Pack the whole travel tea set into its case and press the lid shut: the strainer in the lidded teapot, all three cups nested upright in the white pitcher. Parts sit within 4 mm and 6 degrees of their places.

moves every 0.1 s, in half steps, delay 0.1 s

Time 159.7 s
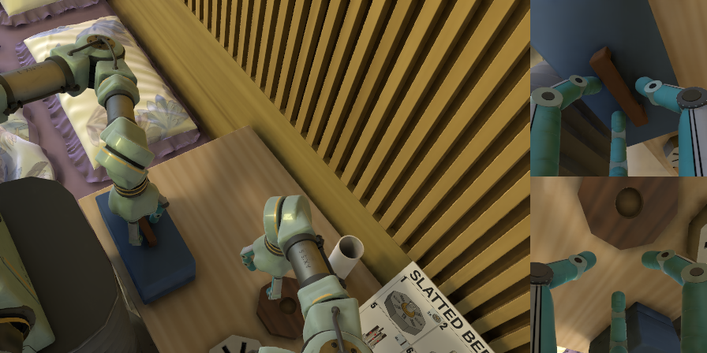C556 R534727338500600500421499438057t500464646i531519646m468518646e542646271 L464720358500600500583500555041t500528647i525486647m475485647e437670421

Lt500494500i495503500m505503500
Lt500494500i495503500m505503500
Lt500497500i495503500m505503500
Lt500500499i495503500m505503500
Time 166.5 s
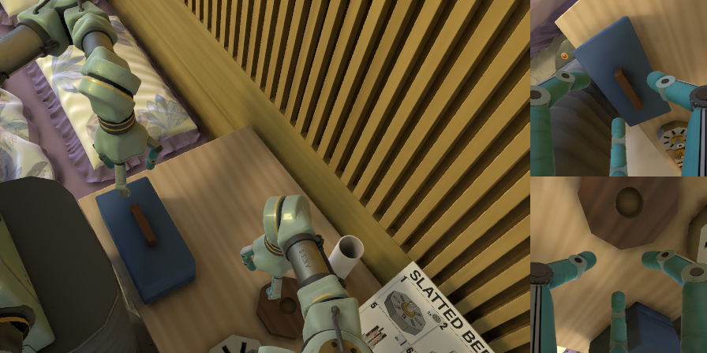C556 R534727338500600500421499438057t500464646i531519646m468518646e542645271 L459695374500600500583500555070t500543647i537478647m463479647e423651432

hold
L499496501
hold
hold
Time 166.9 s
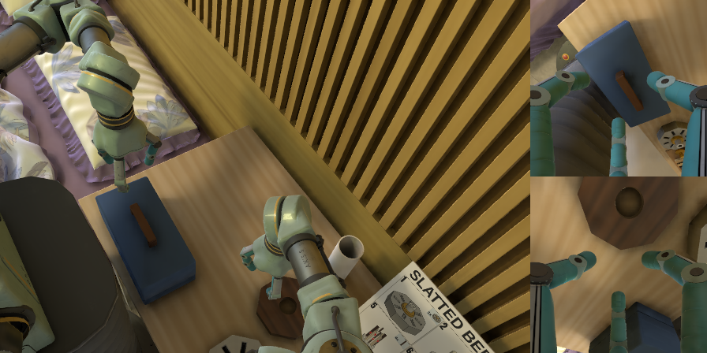C556 R534727338500600500421499438057t500464646i531519646m468518646e542645271 L458694375500600500583500555070t500543647i537478647m463479647e422651433

hold
hold
hold
L497498497
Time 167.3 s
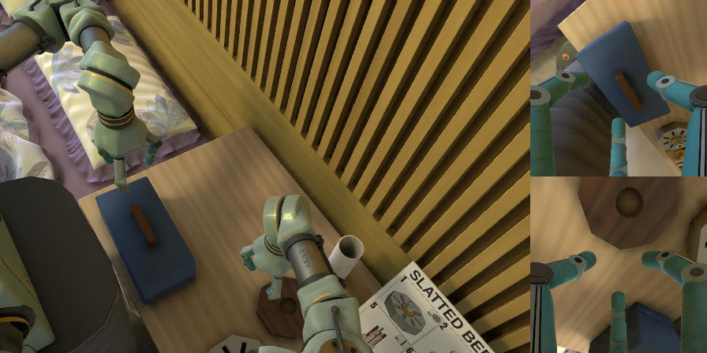C556 R534727338500600500421499438057t500464646i531519646m468518646e542645271 L458694375500600500583500555070t500543647i537478647m463479647e422651433

hold
hold
hold
hold
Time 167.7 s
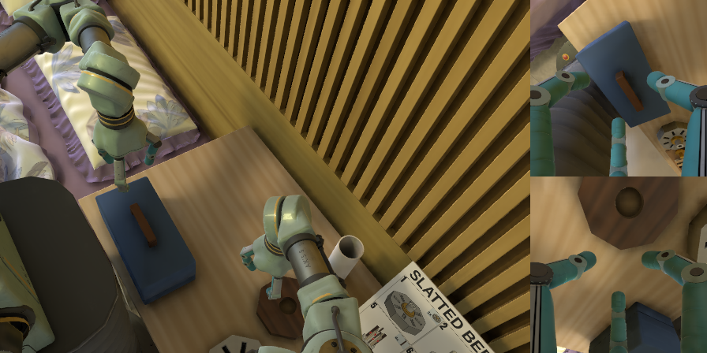C556 R534727338500600500421499438057t500464646i531519646m468518646e542645271 L458694375500600500583500555070t500543647i537478647m463479647e422651433

done
